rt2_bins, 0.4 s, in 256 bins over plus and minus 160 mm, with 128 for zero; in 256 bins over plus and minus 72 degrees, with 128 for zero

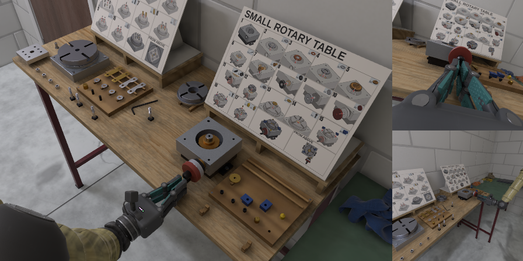R 557 -566 900, 100 -7 -1, -7 -100 0, 7. Base. Camera 180 -946 1650, 53 45 -71, 65 -76 0

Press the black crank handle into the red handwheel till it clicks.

0 127 128 128 128 128 128 254 128 128 128
